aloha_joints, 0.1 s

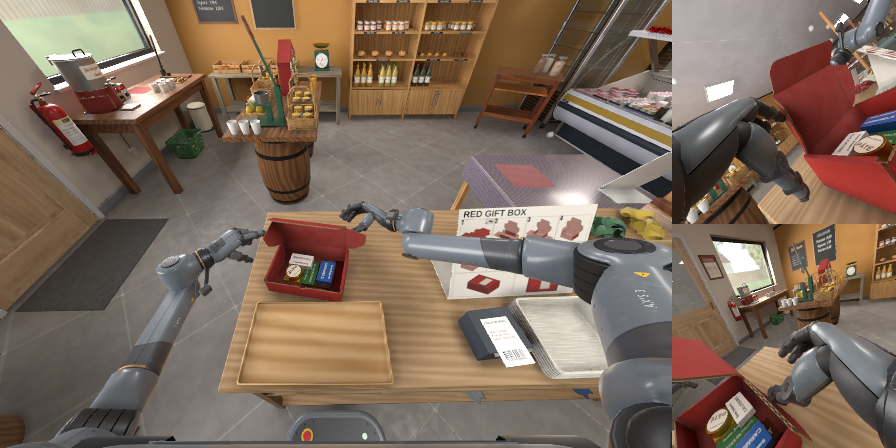R joints 59 55 -90 89 43 11 90, 637 -38 1001, -9 81 -58, 97 21 14, 48, tips 17 15 124, 26 79 125, 6 80 124, -16 80 121. L joints 4 28 0 70 -58 55 76, 587 254 954, 50 -55 -67, -45 50 -74, 71, tips 17 13 122, 29 -105 124, 6 -44 75, -13 -40 66. Torso joints 766. Base. Head 0 46. Camera 131 0 1522, 70 0 -72, 0 -100 0
[0.074, 0.489, -0.008, 1.215, -1.006, 0.968, 1.335, 0.74, 0.017, 0.013, 0.122, 0.029, -0.105, 0.124, 0.006, -0.044, 0.075, -0.013, -0.040, 0.066, 1.036, 0.962, -1.563, 1.549, 0.755, 0.197, 1.579, 0.50, 0.017, 0.015, 0.124, 0.026, 0.079, 0.125, 0.006, 0.080, 0.124, -0.016, 0.080, 0.121, 0.766, 0.000, 0.000, 0.000, -0.001, 0.801]

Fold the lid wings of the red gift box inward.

[0.066, 0.486, -0.010, 1.226, -1.009, 0.964, 1.335, 0.74, 0.017, 0.013, 0.122, 0.029, -0.105, 0.124, 0.006, -0.044, 0.075, -0.013, -0.040, 0.066, 1.204, 0.924, -1.778, 1.474, 0.726, 0.338, 1.680, 0.53, 0.017, 0.012, 0.124, 0.027, 0.079, 0.124, 0.006, 0.079, 0.124, -0.015, 0.080, 0.121, 0.766, 0.000, 0.000, 0.000, 0.000, 0.801]
